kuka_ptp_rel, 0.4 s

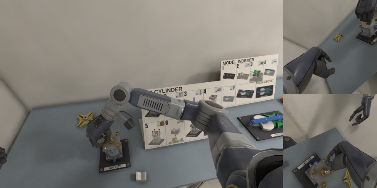R joints 23 67 -77 86 92 -74 -47, 424 36 156, 1 0 -100, -24 97 0, 1, tips 15 35 124, 16 58 125, 6 45 62, -10 43 56, -22 42 50. L joints 98 85 -83 118 89 -61 -1, 397 333 232, 1 0 -100, -94 34 -1, 12, tips 15 -28 124, 15 -66 125, 7 -44 74, -10 -40 66, -21 -39 60. Torso joints 653. Base. Head -18 42. Camera 113 -25 672, 71 -23 -67, -31 -95 0

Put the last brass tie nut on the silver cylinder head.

R: PTP_REL {A1 0.23, A2 -0.74, A3 -0.43, A4 -0.05, A5 -0.48, A6 0.34, A7 -0.49}
R: GRIP(0.0)
L: PTP_REL {A1 0.02, A2 0.03, A3 0.02, A4 0.09, A5 -0.03, A6 0.00, A7 0.08}
L: GRIP(11.1)
